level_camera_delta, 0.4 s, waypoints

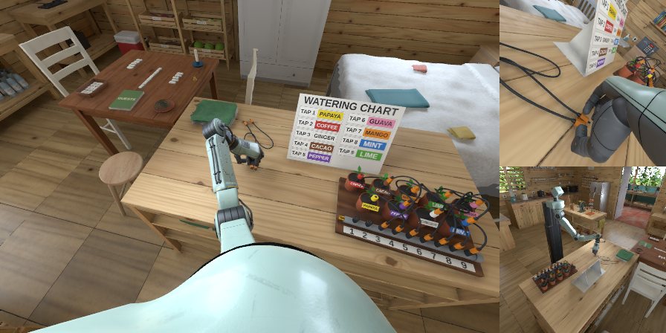R 0 724 579, 3 100 0, 100 -3 9, 12, tips 22 34 128, 23 78 130, 8 53 89, -14 48 79. Base. Camera 1575, 0 79 61, 100 0 0

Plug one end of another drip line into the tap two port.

R501507495500500500499t500499500i500500500m500500500r500500499 B500500500
